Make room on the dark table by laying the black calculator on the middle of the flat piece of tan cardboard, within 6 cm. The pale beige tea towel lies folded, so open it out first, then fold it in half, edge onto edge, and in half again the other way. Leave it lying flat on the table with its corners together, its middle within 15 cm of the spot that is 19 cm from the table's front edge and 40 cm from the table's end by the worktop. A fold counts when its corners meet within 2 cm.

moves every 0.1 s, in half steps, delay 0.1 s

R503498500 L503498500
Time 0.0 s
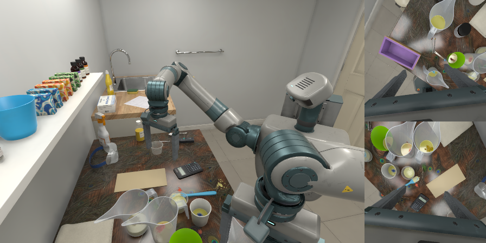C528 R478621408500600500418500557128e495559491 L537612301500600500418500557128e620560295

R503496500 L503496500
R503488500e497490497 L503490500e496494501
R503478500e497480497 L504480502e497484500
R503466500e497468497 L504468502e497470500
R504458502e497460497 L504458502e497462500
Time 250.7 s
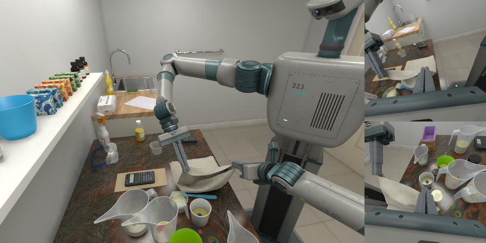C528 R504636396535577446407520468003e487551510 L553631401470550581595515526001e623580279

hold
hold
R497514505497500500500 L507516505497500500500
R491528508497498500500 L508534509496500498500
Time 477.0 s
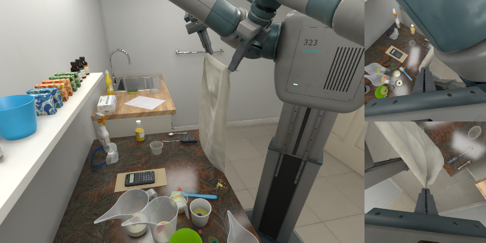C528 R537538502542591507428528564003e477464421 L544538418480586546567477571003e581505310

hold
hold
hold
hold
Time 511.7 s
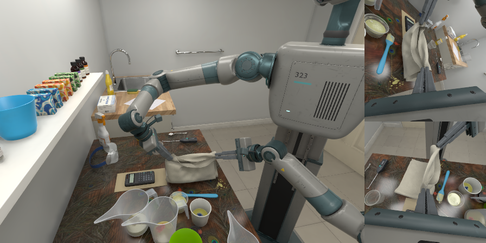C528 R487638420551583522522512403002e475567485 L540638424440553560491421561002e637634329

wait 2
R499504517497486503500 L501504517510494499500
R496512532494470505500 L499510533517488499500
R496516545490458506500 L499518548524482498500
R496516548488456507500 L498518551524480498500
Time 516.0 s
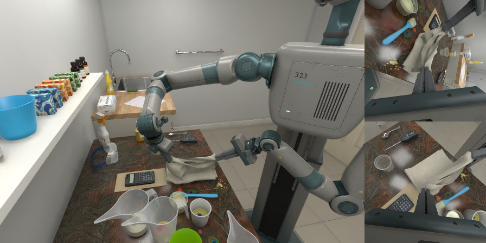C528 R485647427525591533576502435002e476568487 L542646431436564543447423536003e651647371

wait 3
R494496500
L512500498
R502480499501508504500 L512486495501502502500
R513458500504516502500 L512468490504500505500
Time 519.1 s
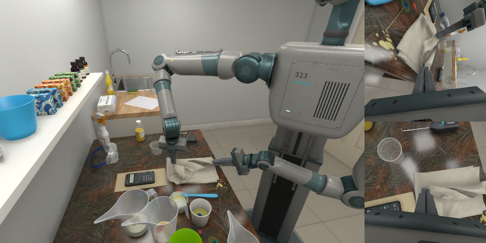C528 R488667448501597526598504481002e478550496 L542668448426545551463411526002e669648378

hold
hold
hold
R502474480504514499500 L505476481498500494500
R502450459507530496500 L505452459494500490500e480502480
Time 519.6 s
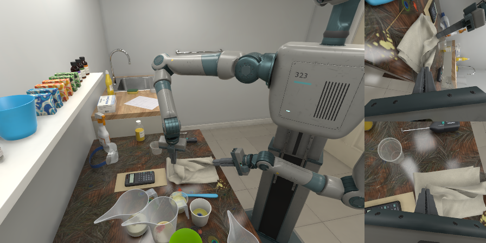C528 R489667448501597526598504481002e478550497 L543668448426545551463411526002e669648378

R502430441510542494500 L506432442491500486500
R504428436512544493500 L507430440490500485500
R505428438513546494500 L506430442491500486500
R507428440513546494500 L506430445494500490500
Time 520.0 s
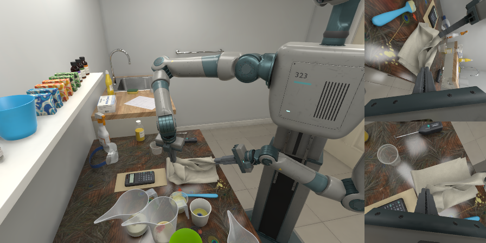C528 R489658440509595530592503461002e477554495 L543659440430552548457415529002e665648375

R506428442513546494500 L506430445495500494500
R506430442512544493500 L506432445496500495500e459496464
R505434441512544493500 L508438444496500495500
R507442440510542494500 L506444442495500494500
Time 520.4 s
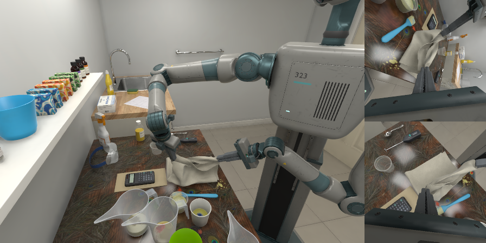C528 R489646430522592532578503438002e476561490 L544647430432557546453418532002e659648370

R508460435507530496500 L508462435495502491500
R510478431e489554441 L510478431495502491500
R510496434e488546437 L511496433494500490500
R510506444501498502500e486528443 L511508441494500492500
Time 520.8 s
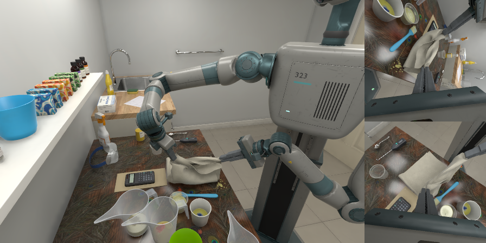C528 R490638419531590532565504424002e475570482 L545640419435561545449421535002e653647363

R506520476497488503500e491504474 L507522474495500494500
R504532507494478505500e497490503 L502534506
R498542535491472505500 L501542536
R499546548491470505500 L500548550
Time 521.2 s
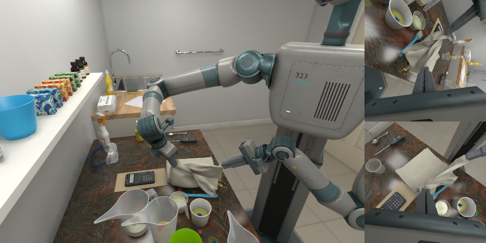C528 R491641413528590533569504428002e473573475 L545643413438565544446424537002e653646358

R497548552491468505500 L500548550
R498548551491468505500 L500548550501500502500
R497546549491466505500 L499546548
R499546548490464506500 L500546550503500503500
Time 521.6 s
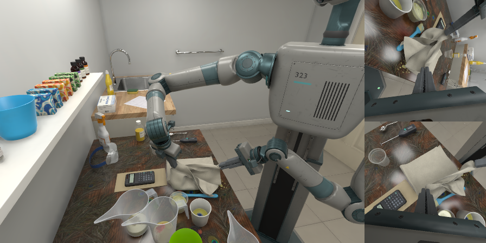C528 R490650421520592533581503442002e474569482 L545652421438565543446424537002e657647364

R499544548490464506500 L499544548
R500542550491464508500 L500544547503500503500
R499542548492468506500 L500542547504500505500
R499540548492470506500 L500540547e516502526
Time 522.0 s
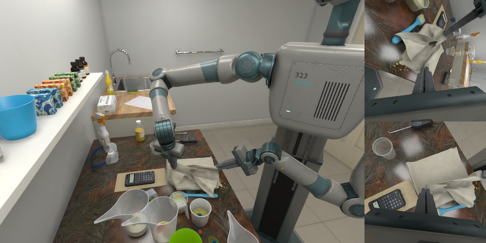C528 R490658430510595531592503460002e476564488 L544660429437564544447423536002e660648370

R499538548491472505500 L500538547502500506500e515500524
R499534545491472505500 L501534544502500506500e512500524
R500522531 L503524531e510500518
L503510516e505500509
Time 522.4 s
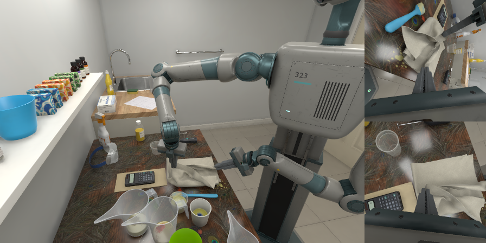C528 R489666438502596527597504477002e477559493 L543667437435561545450421535002e663648374

R501500504 Le500500503
R500498500501498502500
hold
hold
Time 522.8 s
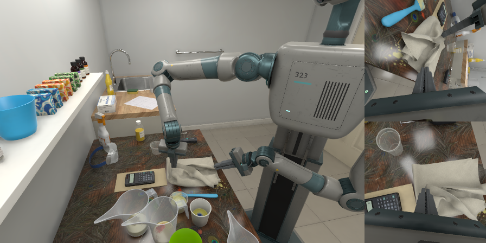C528 R489667440501597526598504480002e477557494 L543668439434560546451420534002e663648376

hold
hold
hold
R500500516 L502502514
R499502530 L502504530
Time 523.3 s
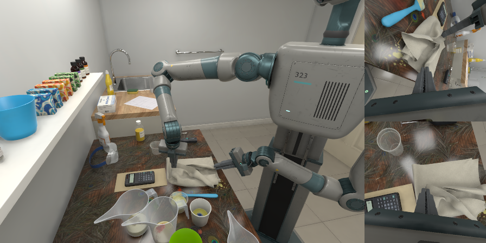C528 R489667440501596526598505481002e477558493 L543668439434560546451420534002e663648376

R498504541 L501506541
R499506543 L502506543
R499506543 L501508538
R500506537 L501510536
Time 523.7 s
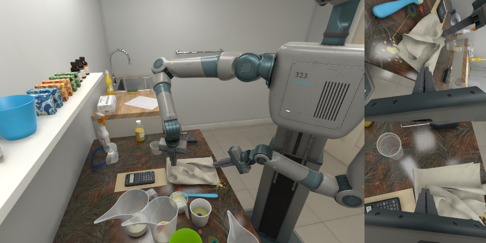C528 R489668445500596526598505481002e478553495 L543669444434560546451420534002e663648380

R498506535 L501512536
R499508533 L501512533
L502506524
R500502513
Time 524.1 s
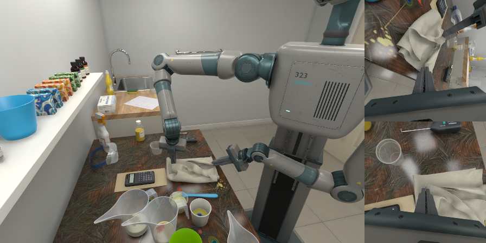C528 R488670452500596526598505481002e478549497 L542671451434560546451420534002e663647386

R503498503
hold
hold
hold
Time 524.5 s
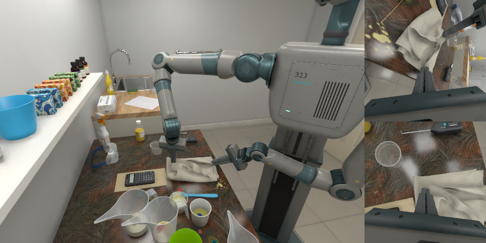C528 R488670453500596526598505481002e478548497 L542672453434560546451420534002e663647387

hold
R502472477503514497500 L505474481501500502500e497504481
R504448458507530496500 L505448459503500503500e499504467
R502428441510542494500 L506428442503500503500e497504456
R504424436513544494500 L507424440503500503500e492504457
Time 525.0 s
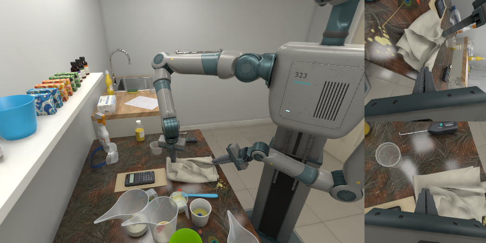C528 R488668452502596527597504477002e478548497 L542670451434559546451420534002e663648384

R504424434512544493500 L505426438
R507426434512544493500 L505428438
R504426434510544494500 L505428438499500498500
R506426432512542495500 L507428437
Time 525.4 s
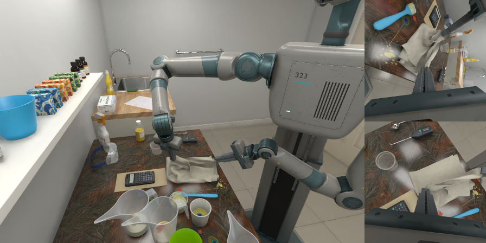C528 R489654439515594532586503450002e477552493 L543656439433558546452418533002e661648377

R506428432512542495500 L506430435497500497500
R509434430512540493500 L507436434499500496500e463496456
R509450427509530495500 L507452431498500494500e466494450
R509470427505518496500 L509470427496500493500e472494445
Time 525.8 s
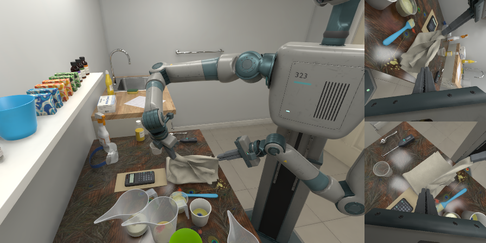C528 R489644429525591532573504432002e475560488 L544645429434559546452419534002e656648370

R510488428503508500500 L511490426494500492500e480494446
R511500436 L510502431492500491500e489494449
R509514461498492501500 L508516459e497496469
R505528493495484504500 L505528490
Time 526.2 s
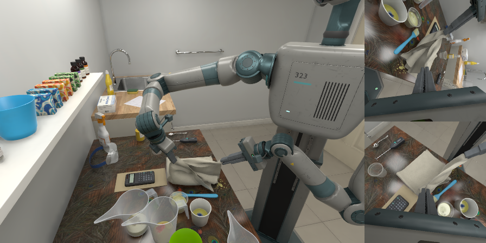C528 R491639415531590532565505424002e473570478 L545641415436563544448423536002e653647361

R502540524493476504500 L504540523
R501546544491472505500 L502546543499500498500
R498548551491468505500 L500550550
R498548551491466508500 L498550551500500500500
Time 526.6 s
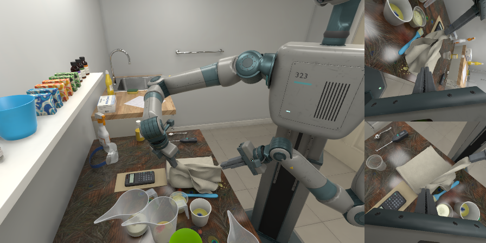C528 R491645416526591533574504433002e474572478 L545647416438565543446424537002e655647362

R497548549491464508500 L497548549501500502500
R497546549490464506500 L499546548503500503500
R497546549490464506500 L502546548503500503500
R500544550490464506500 L502546548503500503500
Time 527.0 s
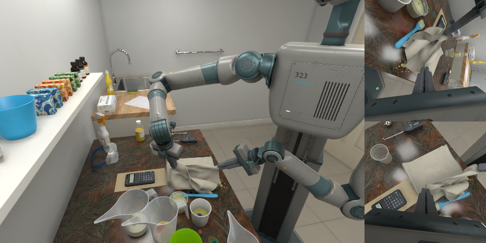C528 R490653424516593532585503447002e475568485 L544655424438565544447424537002e659648368

R499544548490464506500 L500544547504498505500
R499542548491466505500 L500544547502498506500e518502524
R499542545491470505500 L502542546502500506500e515500521
R499538543494472505500 L502540543502500506500
